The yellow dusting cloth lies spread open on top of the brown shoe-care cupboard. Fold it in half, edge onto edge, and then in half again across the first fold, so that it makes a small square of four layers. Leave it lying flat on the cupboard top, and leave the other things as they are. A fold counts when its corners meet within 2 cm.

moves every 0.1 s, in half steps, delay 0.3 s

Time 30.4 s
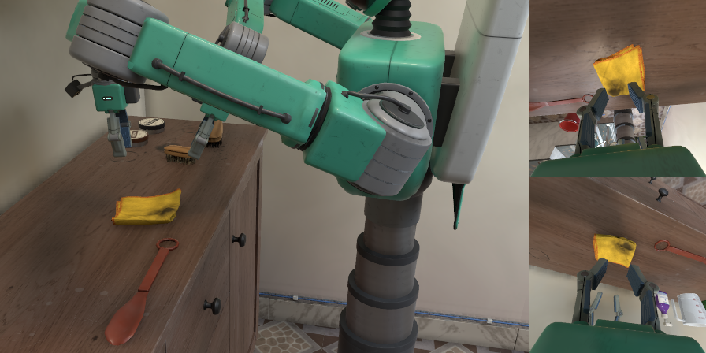C523 R466600512459591503498503400034e496531592 L430600513509600502502498600034e453532433

R480598557496500464500e491584545 L466520504
R485584548497500470500e496568537 L472514501
R492562533498500480500e499548524 L482508500
R496548519499500490500e497538512 L494502499
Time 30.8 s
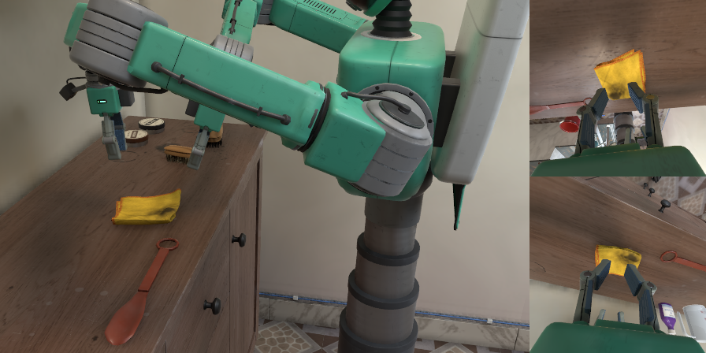C523 R464610518471596502498502400014e494539598 L426602513509600502502498600034e453534434

R495542507e494532499 L500498500
R494532501e493526493
R494518499
R488508499
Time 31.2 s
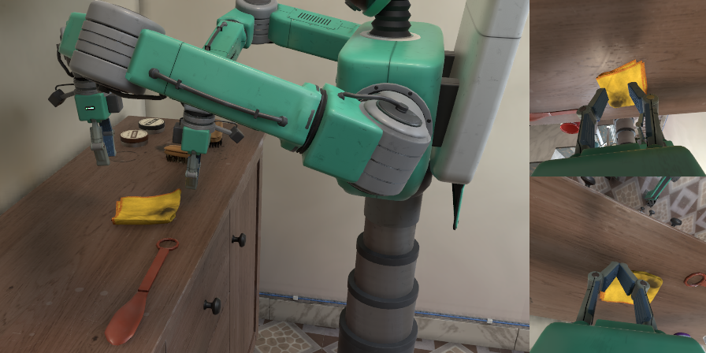C523 R461627526488599500498500400000e494552603 L421605513509600502502498600034e452536436

R482500500
R480496500
R480496500
hold
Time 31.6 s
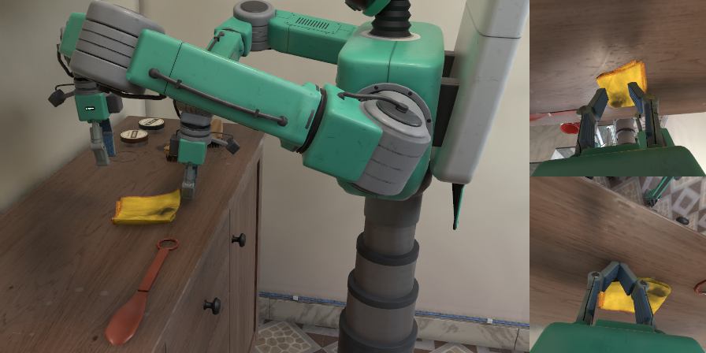C523 R459631526488599500498500400000e493554602 L421605513509600502502498600034e452536436

hold
hold
hold
hold
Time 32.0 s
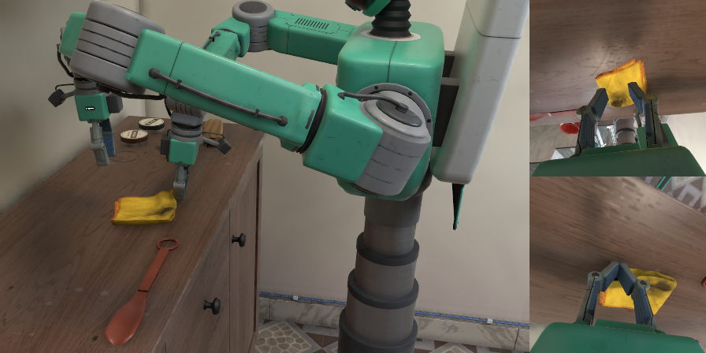C523 R455631526488599500498500400000e492554601 L421605513509600502502498600034e452536436

R502496498
hold
hold
hold
L511520487498500502466
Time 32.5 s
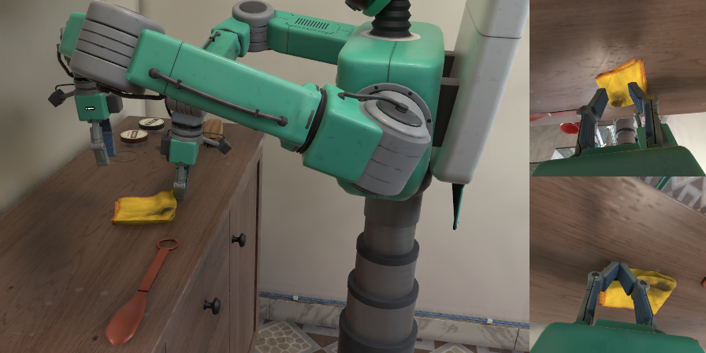C523 R455631526488599500498500400000e492554601 L421605513509600502502498600034e452536436

L519544472
R502498500 L529564454498500502500e491524459
L532572448498500504500e491528453
L529566454498500504500
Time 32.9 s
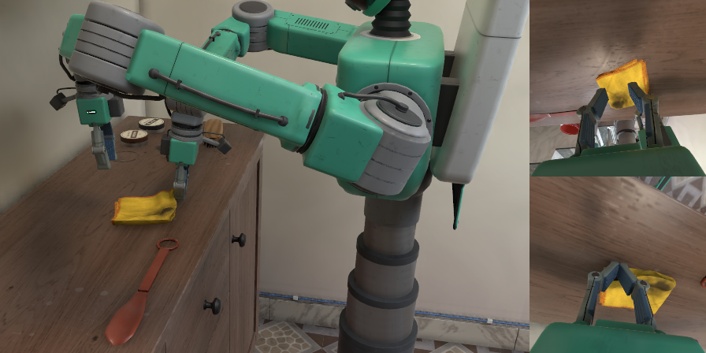C523 R455631526488599500498500400000e492554601 L422608511508600501502499600034e452536435

L521548469
L512538483
L505538491
L503532490
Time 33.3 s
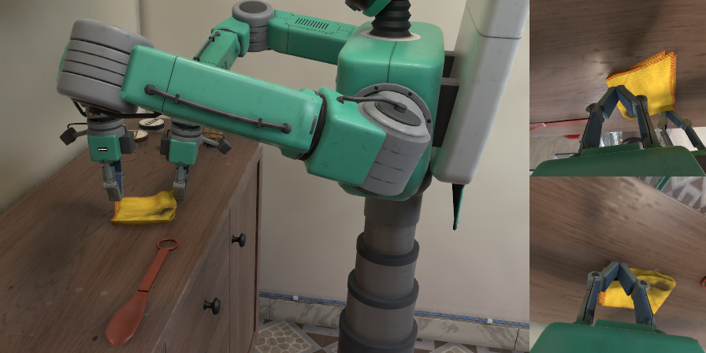C523 R455631525488599500498500400000e492554601 L428622502505600500502500600000e450540426

L502522486
L502512484
L502512486
L501510490
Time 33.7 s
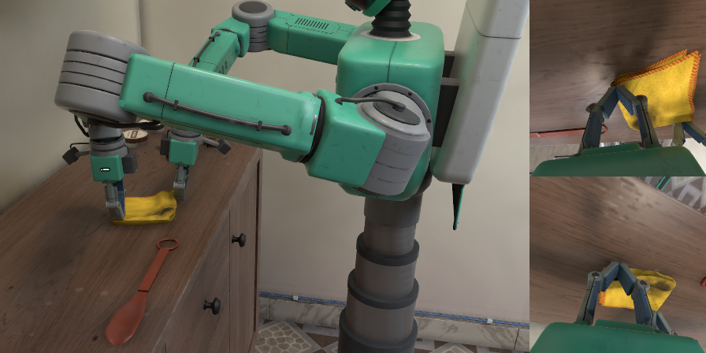C523 R455631525488599500498500400000e492554601 L429631499506600500502500600000e450544424

L501508494
hold
hold
hold
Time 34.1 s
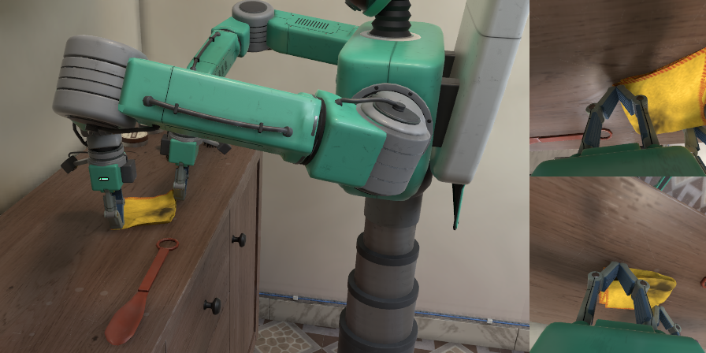C523 R455631525488599500498500400000e492554601 L428633496506600500502500600000e450544422

R512496501 L502488500
R522490502500500502500 L502474504e500498500
R523472507499500510500 L498458516e501494510
R513458513500500520500 L491450531500500498500e499494528
R488458521501500526500 L478458559500500496500e497504559
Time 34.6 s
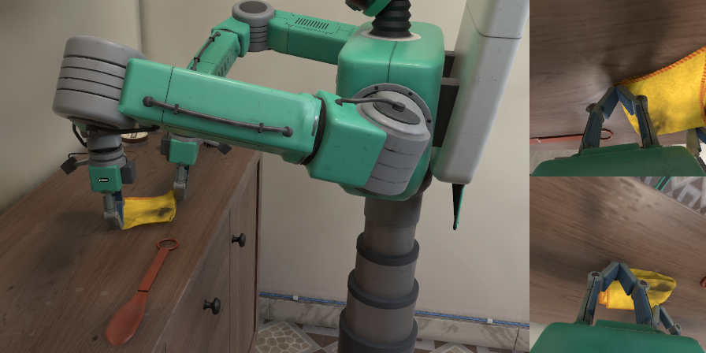C523 R456631525488599500498500400000e492554601 L428633496506600500502500600000e450544422

R461468527501500528500e513486523 L469474580500500496500e496516585
R441486531499502528500e508502519 L466492592500500496500e499530601
R435500528499500528500e503510512 L468500590500500496500e505536600
R440506521501500524500e501514506 L478506571e505538584
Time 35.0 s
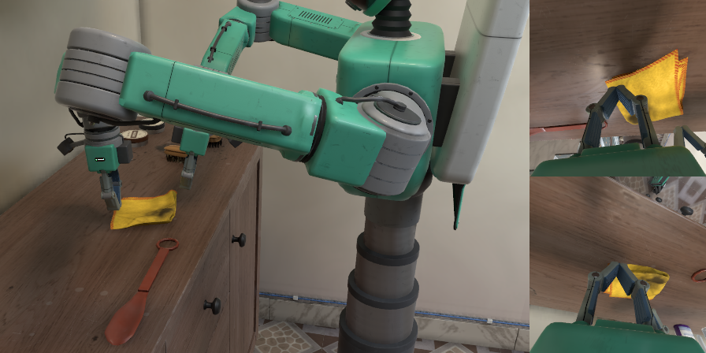C523 R456624528473596501498500400000e496547606 L425624505508600500502500600000e449544432

R453508511500500518500 L487508548500500500500
R476506505501500512500 L496504521
R494500499501500506500 L500498504
L502496498
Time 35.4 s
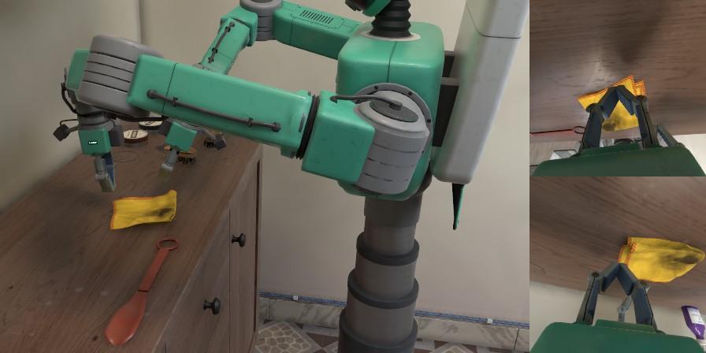C523 R443624534456590501498500400000e496549608 L419625522511599499502500600000e451550449

R502496498
R502498496
R503502473 L502498498500500498500
R507508451 L502498498500500496500
